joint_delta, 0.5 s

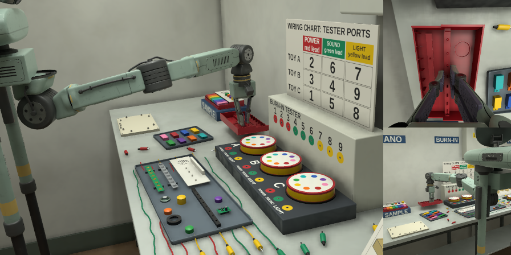R joints 14 101 -101 43 -75 91 119, 912 84 65, 0 0 -100, -100 1 0, 11. Torso joints 617. Base. Camera 420 -1267 522, 20 93 -31, 97 -24 -9

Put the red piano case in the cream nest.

R516506507558500494472489
